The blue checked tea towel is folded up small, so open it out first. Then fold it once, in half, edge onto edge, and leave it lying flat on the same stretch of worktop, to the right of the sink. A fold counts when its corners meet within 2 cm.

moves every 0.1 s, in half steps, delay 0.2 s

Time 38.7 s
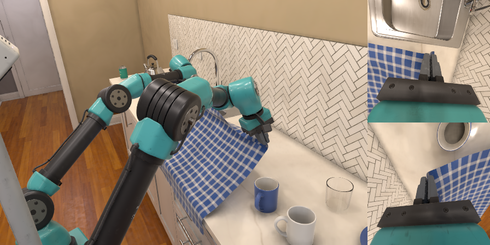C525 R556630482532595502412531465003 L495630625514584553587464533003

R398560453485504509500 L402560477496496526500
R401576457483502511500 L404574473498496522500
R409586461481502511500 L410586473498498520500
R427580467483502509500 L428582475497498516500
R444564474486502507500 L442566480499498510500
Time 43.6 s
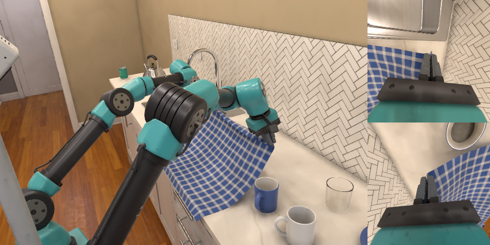C525 R563631485533594503411532467003 L507631629536576554581446522003

hold
hold
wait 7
R475508486496500502500 L473506488497494516500
R448516470490502507500 L442516474495488535500
R427530459487502509500 L415530464493486543500
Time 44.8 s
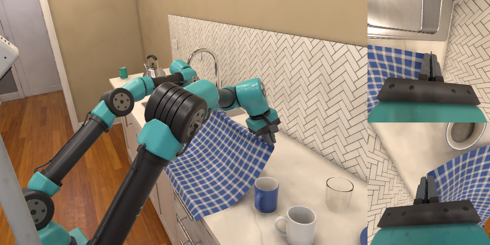C525 R563632485533594503411532467003 L506632629535577554582447523003

R414550454483502509500 L403552459491486547500
R412566456483502509500 L405566461493488539500
R415580462481500511500 L413582464494492529500
R417584466479500512500 L415584466496496520500
R413580466479502512500 L413582464497498518500
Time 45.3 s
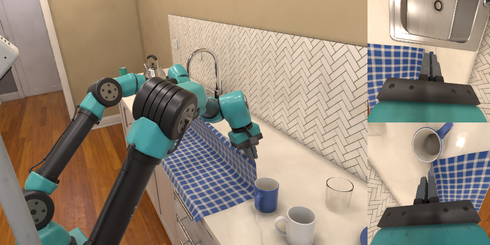C525 R542644474525596489409520464003 L483644619499586551592481534003

R407572465479502512500 L409576463497498516500
R409564463479502512500 L409568463495498516500
R417562468481500509500 L415564468495500512500
R434560473488500507500 L432562475497500508500
R448558480494500502500 L448558478
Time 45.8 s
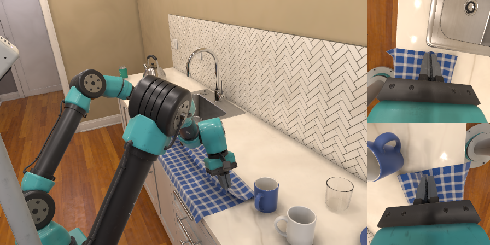C525 R517665464515594470407503463003 L459665609484586549593497536003

R461552485 L461552483
R473544490 L473544490
R485530493 L486532495
R496516496 L494518498
hold
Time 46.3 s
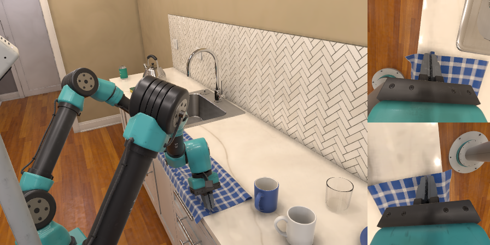C525 R506679460514593466407500463003 L447679604482586548593500536003

R500502500
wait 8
R496500498 L498506500
R494498496
R492500497
R490504497 L496506500
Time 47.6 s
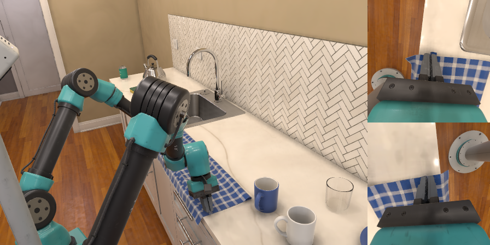C525 R505679459514593467407500463003 L447679604482586548593499536003

R488504495 L492506499
R487504493 L486506495
R483504493 L479506492
R479504492 L475506492
R477504490500500502500 L473506492
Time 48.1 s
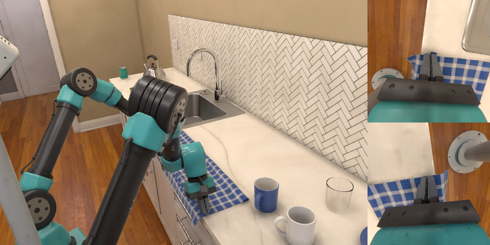C525 R502679458514593467407501463003 L445679603482586548593499536003

R481504491 L477506492
R490504495 L486506495
R496502498
hold
hold
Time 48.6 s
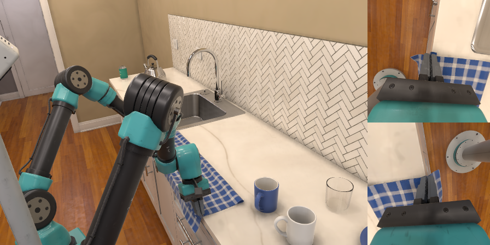C525 R498680456513594467407500463003 L440679601482586548593499536003

hold
hold
hold
hold
hold
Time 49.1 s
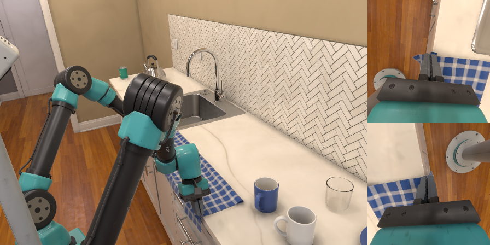C525 R497680456513593467407500463003 L440679601482586548593499536003

hold
hold
hold
hold
hold
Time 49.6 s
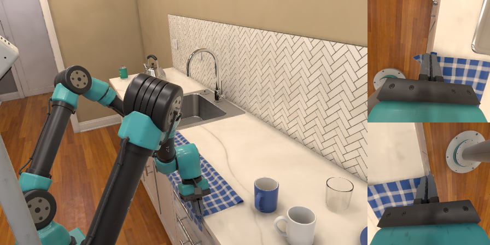C525 R497680456513593467407500463003 L440679601482586548593499536003

hold
hold
hold
hold
hold
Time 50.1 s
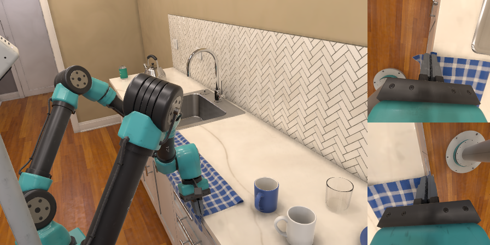C525 R497680456513593467407500463003 L440679601482586548593499536003

hold
hold
hold
hold
hold
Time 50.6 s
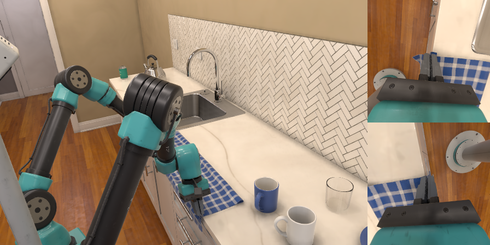C525 R497680456513593467407500463003 L440679601482586548593499536003

hold
R500502500498498500508
R498504498500496500520
R494504496500494500500
R492504497500492500522
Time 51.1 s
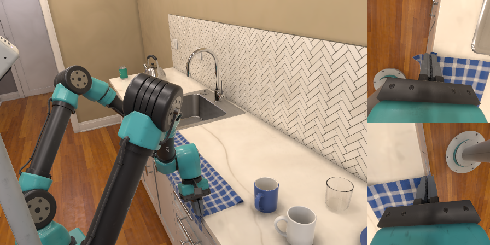C525 R497680456513593467407500462008 L440679601482586548593499536003

R490502497500492500500
R490504497500492500506
R492504497500492500500
R494500496498494500500
R496490496498494500500
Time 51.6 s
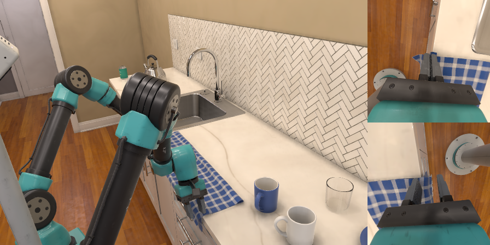C525 R495680455516593468410500456036 L440679601482586548593499536003

R496476498500494500494
R502460502
R509452509502496500489
R521466539508496505500
R529488572515496511491
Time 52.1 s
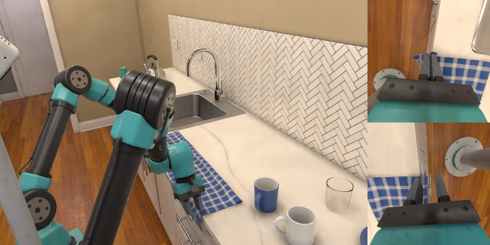C525 R494673455517593469413500451026 L440679601482586548593499536003

R539500595521494514500
R544500607525494514493
R544502611525494516500
R542506605525494516495
R532526582521496510500
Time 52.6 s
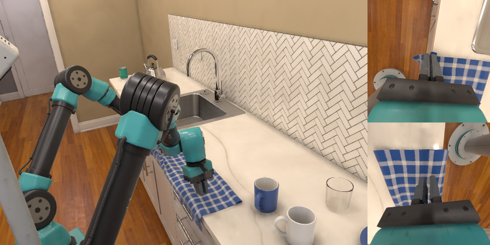C525 R504670478508599487415499447004 L440679601482586548593499536003

R520546553515498507500
R510550525
R505542508
R500526500
hold
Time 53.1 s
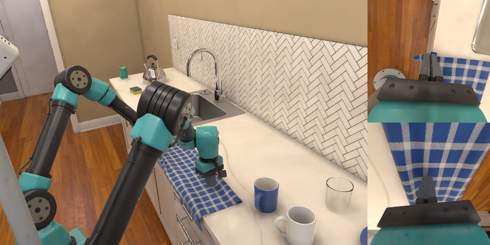C525 R510679494500600500417500445000 L440679601482586548593499536003

hold
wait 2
L500502502500500502510
L498500500500500502523
L496498500
L492496499500500500519
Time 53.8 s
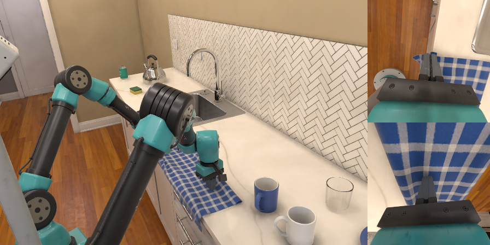C525 R510681494500600500417500445000 L440679601482586548593500536011

R500502500 L486498495
L477498492500500500503
L471498488
L469496486
L473486490
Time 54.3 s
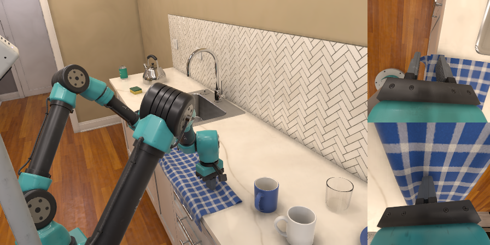C525 R510681494500600500417500445000 L436679600482586548593500536036

L483474493500500500494
L502458502
L522454504498500500491
L554472492486500495500
L578494476473500490490
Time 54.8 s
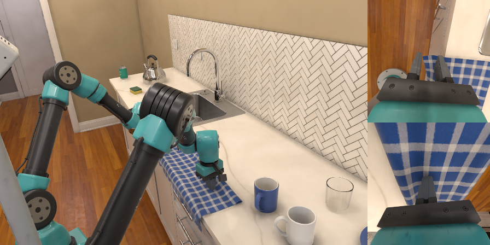C525 R510681494500600500417500445000 L432672599482586548593500536026

L602506464465500487500
L613506459459500485492
L617508457457500483500
L609514458461500483495
L582530468471500488500
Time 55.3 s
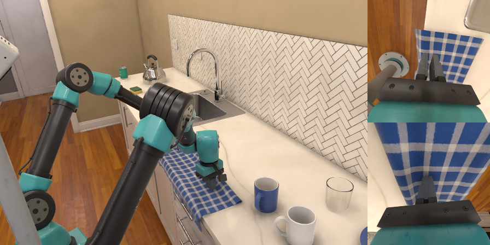C525 R510681494500600500417500445000 L457670590492598520593500536003

L553548480479500494500
L525552492490500497500
L508544499
L500524500
hold
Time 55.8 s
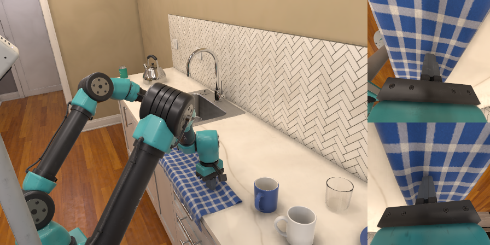C525 R510681494500600500417500445000 L473680584499600500593500536000

hold
hold
hold
hold
hold
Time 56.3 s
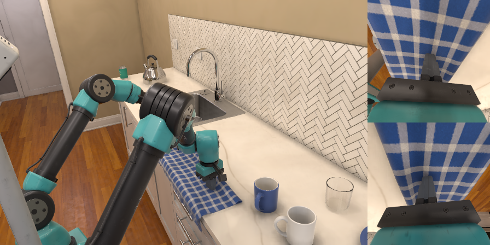C525 R510681494500600500417500445000 L473682584500600500593500536000

hold
hold
hold
hold
hold
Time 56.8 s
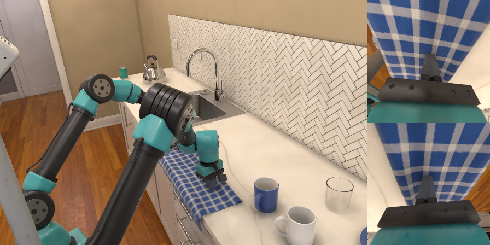C525 R510681494500600500417500445000 L473682584500600500593500536000

R521502508 L521506508
R541502517 L541506517
R554504520 L554504520
R556504522 L556506522
R560502522 L558504524
R558504524 L556504524
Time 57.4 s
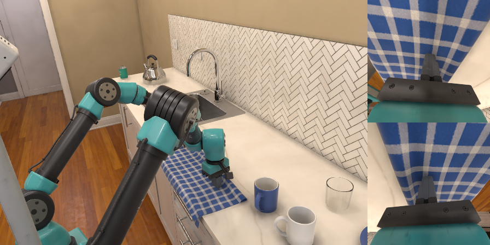C525 R519681497500600500417500445000 L482682588500600500593500536000

R554504522 L554504522
R546504519 L548504519
R529504512 L531504512
L510504505
hold
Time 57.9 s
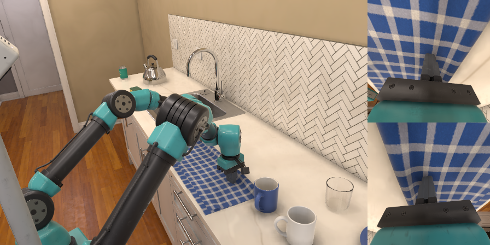C525 R533681503500600500417500445000 L496682593500600500593500536000

hold
R500480500 L498480502500498500500
R498454496500500500510 L498456502
R487438485500500500508 L490434501
R470436472500502500519 L480430499
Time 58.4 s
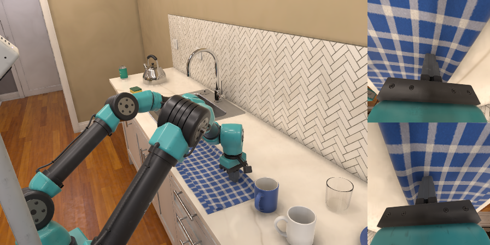C525 R533678503500600500417500445000 L496679593500600500593500537000

R446448452500504500500 L462436499
R431466435500506500529 L452450498
R426476427500506500500 L448456498
R427478429500506500518 L450460498
R442484442500506500500 L458470499
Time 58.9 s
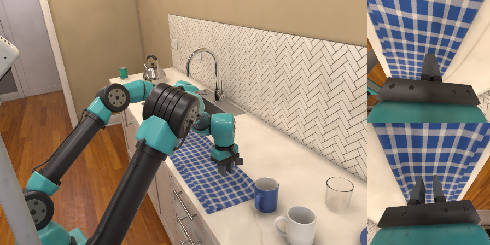C525 R520665491500600500415500448028 L488663593500600500593500537000

R459488459 L470478498
R478494480498502502500 L486490499
R491498493 L496496500
hold
hold
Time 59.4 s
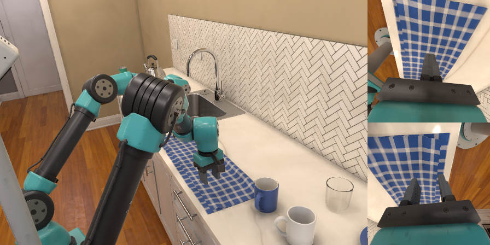C525 R509662479500600500413500451042 L479657593500600500593500537000

R500506496500502500497 L502508470500500498510
R497512488500504500494 L503518438
R495516480502506498500 L505526407
R494520478502506498497 L506532391500500500506
R494522476500508498500 L505532379
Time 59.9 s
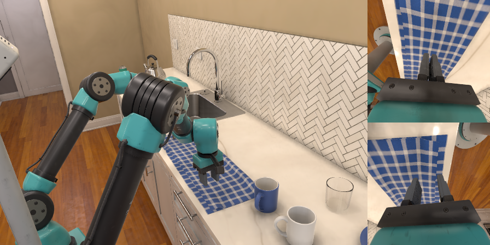C525 R508663477500600500412500453036 L480659584501600500593499537010

R492524477500508498496 L505536377500500498506
R492524475502508498500 L505536377
R494524474502508500496 L505534379500500498506
R494522476500506500500 L505534383
R495524480500506498500 L504536393
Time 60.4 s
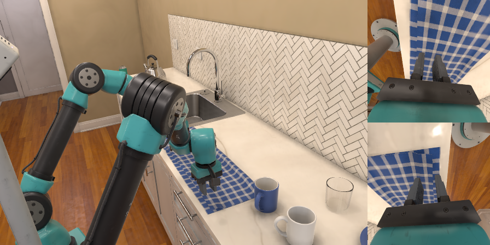C525 R506670471502600501409502459025 L481669551501600501593498537026

R495534486 L505542427
R497540492500502500500 L503544464
R500538498500502500500 L501538488500500498500
R500532498 L500530498
R500518500 L500518500
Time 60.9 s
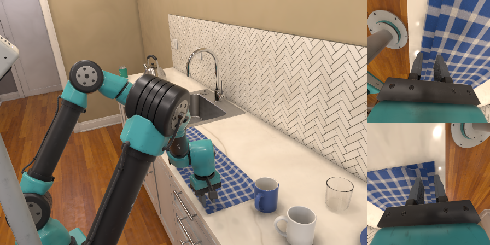C525 R505678467503600501407503463025 L482679531502600501593498537027

hold
hold
hold
R498504500500500500495 L498508500500500500493
R498504498500500500490 L496506498500500500490
R498504498 L494506498500500498490
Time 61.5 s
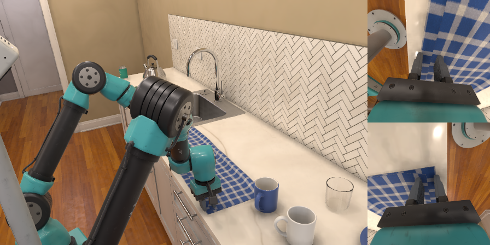C525 R505681467503600501407503463024 L482682530503600501593497537027

R496504496500500500496 L494506498500502498491
R496504496 L494506498
R496504496500500498500 L494506498500500500500
R498504496
R498502498 L498504498500500500500
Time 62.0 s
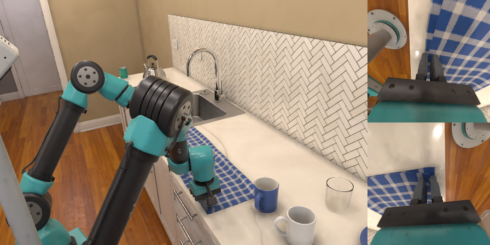C525 R505681466504600501407504463012 L480682530504600501593496536010

R500496498 L498496500
R500484500 L498486500500500500504
R500466500 L500468500
R498452500500498502518 L498452502500502500514
R492450505500492502500 L481450515500506502500
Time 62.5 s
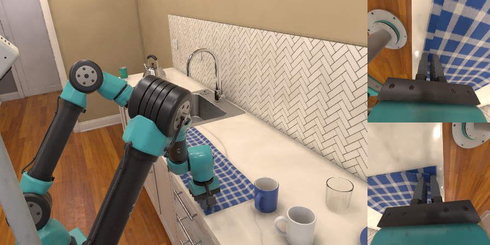C525 R504679466504600501407504463011 L480680530504600501593496536013

R487454509500486502534 L466454531500510502523
R483458511498484502500 L459456537500514502500
R483456509498484502533 L457454537498514502527
R483456511498482502500 L457456537498514504500
R483456509498482502532 L457458537500514504527
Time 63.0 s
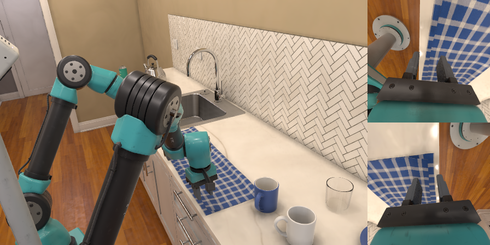C525 R501666468502600501411503454044 L472666536503600501596497528049

R483454511498482502500 L457456537500516502500
R483456509498484502527 L457456537500514502522
R485462509498486502500 L462462533500512504500
R488468507500488502500 L468468526500510504500
R494482504500492500500 L483482515500506502500
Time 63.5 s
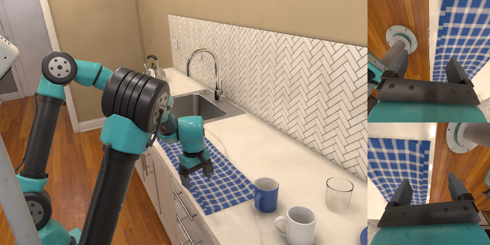C525 R496654470501600500420500440089 L461654546501600500599499515093

L494492506500502500500
hold
R500500500
R500502500500500500492 L504502496500500500492
R506510496500496500500 L516512479500496500500
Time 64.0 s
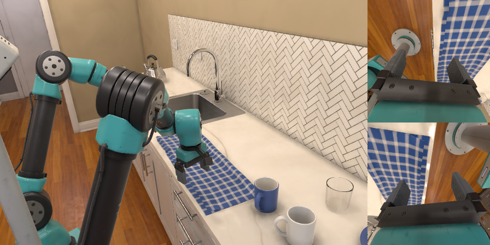C525 R495650471500600500423500436094 L458651549500600500599500511094

R511522491500492500482 L529522460500492500481
R515528487502490500500 L538526447500492498500
R515530485502490500487 L542530443500490498486
R517530485502490498500 L546532440500488498500
R517532487500488498487 L546532440500490498486
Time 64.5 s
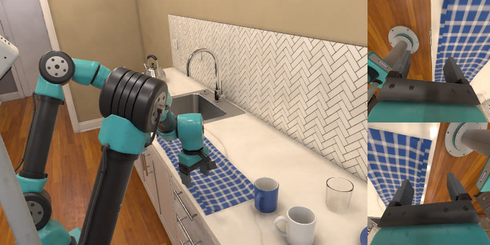C525 R498655469500600501427501432071 L464656540501600500599499516070

R517530485500488500500 L544530441500490498500
R515532485502488500487 L544530441500490498486
R515532485502490498500 L544532439500490498500
R517532485502490498487 L546532438500488498487
R517530485502488498500 L546532440500488498500
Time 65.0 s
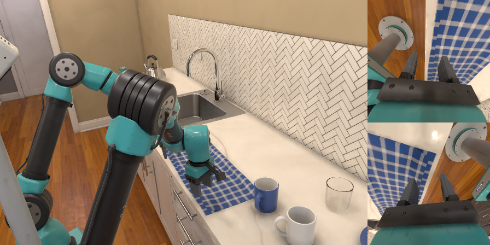C525 R502664465501600502435502424042 L476665524502600501596498527040

R515532485500488500493 L544532443500490498492
R511536489500492500500 L535534453500492498500
R509538491502494498500 L526538466500494498500
R506536496 L515538481
R502534498 L505534492
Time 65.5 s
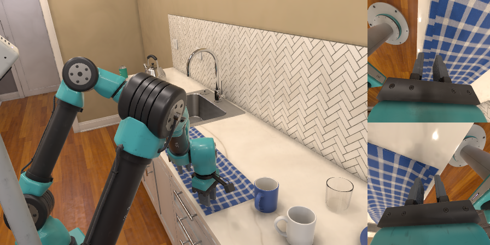C525 R506673461502600503442503418027 L487674509503600501593497536024

R500530500 L500530498
R500526500 L500526500
R500516500 L500516502
hold
hold
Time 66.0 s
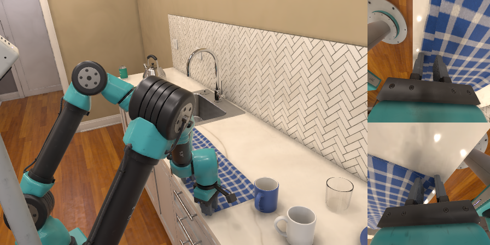C525 R506681461502600503443504418027 L488682507503600501593497536024

hold
R500504498500500500494 L498506500502500498494
R498504496500500500490 L496506498502500498490
R498504496 L494506498
R498504496502500500500 L494506498500500498496
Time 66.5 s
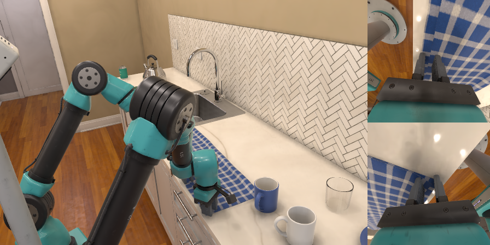C525 R506681460502600503443504418017 L488682507504600502593496536014

L494506498
L494506498502500498497
hold
R500502498 L500504500500500500504
R500496498 L498496500
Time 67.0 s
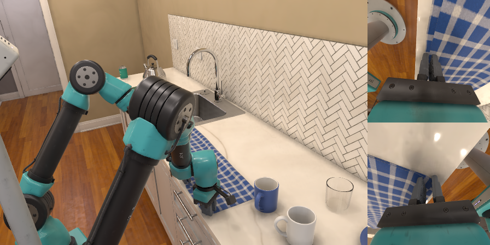C525 R506681460502600504443505418017 L487682507506600502593494536006

R500484498 L498486500
R498466500 L500468500
R498454502500500500513 L498454502500502500514
R491454509498502500500 L481454519500504502500
R481460515498504500523 L467460539500508502520
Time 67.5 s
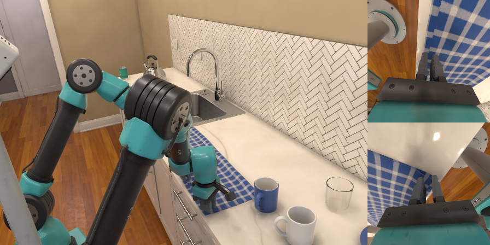C525 R506675460502600504443505418021 L486675507506600502593494536019

R477462520498504500500 L457462547498512502500
R477462520498504502519 L455462547498514504521
R477464520498504502500 L456464549500512504500
R478464522498506502519 L458464549500512502522
R477464520 L457464547500512502500
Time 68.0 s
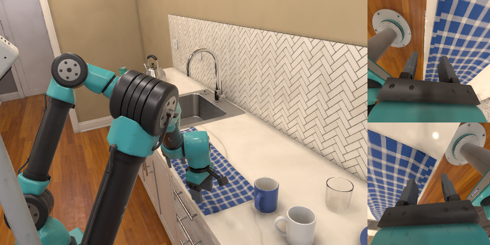C525 R500664465502600502440503420057 L476665519503600501596496526054

R477462520498504502519 L455462547500512504522
R477464520498506502500 L456462549500512504500
R478464522498506500514 L458464549498512504516
R479468518498504500500 L463470541498510504500
R483474515 L470474532500508502500
